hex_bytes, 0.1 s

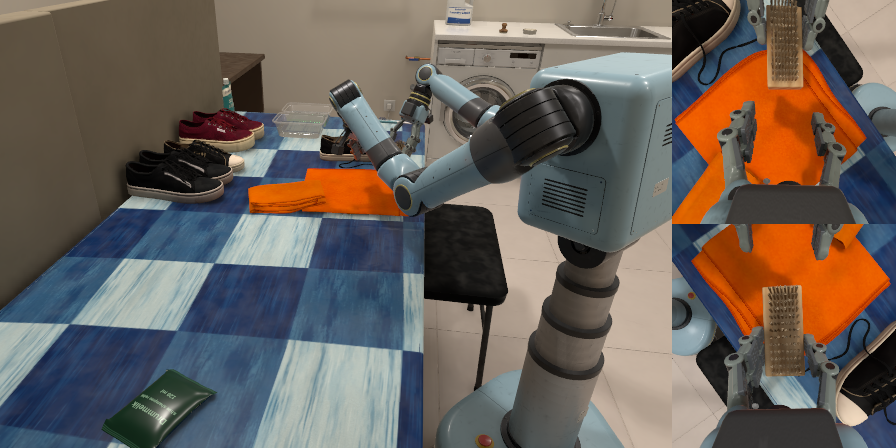R 186 548 1436, -39 86 -33, -75 -9 66, 49. L 105 536 1348, 34 85 40, 72 4 -70, 70. Camera 1391, 0 49 87, 100 -1 0

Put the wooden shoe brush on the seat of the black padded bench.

74575D7C77A87EC8AE9D67567897D085279787E533
